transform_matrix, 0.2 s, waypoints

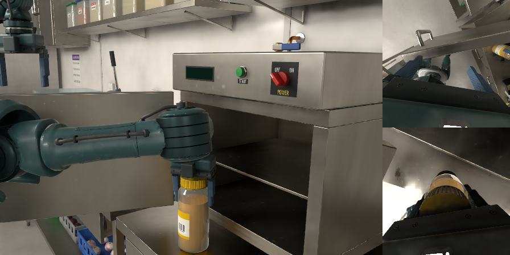R 382 -503 1038, 7 -2 -100, -19 -98 1, 82. L 349 -53 1340, 0 0 -100, 0 -100 0, 110. Camera -478 -643 1405, 97 17 -20, 17 -99 1
right matrix: 0.979 -0.191 0.068 0.382 -0.190 -0.982 -0.022 -0.503 0.071 0.008 -0.997 1.038; gripper: 0.082
left matrix: 1.000 0.001 0.000 0.349 0.001 -1.000 -0.001 -0.053 0.000 0.001 -1.000 1.340; gripper: 0.110

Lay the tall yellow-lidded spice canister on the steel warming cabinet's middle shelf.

right matrix: 0.978 -0.182 0.104 0.380 -0.181 -0.983 -0.023 -0.501 0.107 0.004 -0.994 1.054; gripper: 0.072
